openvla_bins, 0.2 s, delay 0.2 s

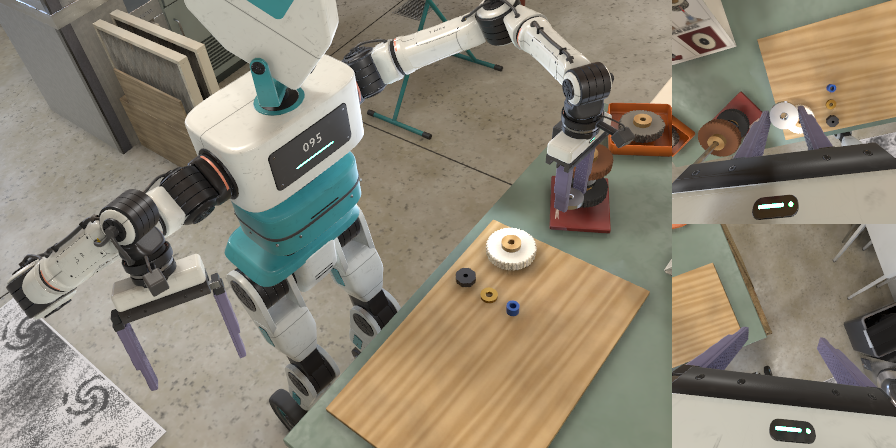R -213 213 991, 25 86 45, -94 33 -11, 128. L 453 -55 1253, 16 68 72, -72 58 -39, 51. Camera 1166, -15 -67 -72

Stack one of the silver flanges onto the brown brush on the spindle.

128 128 128 128 128 128 255 136 95 126 128 128 128 90
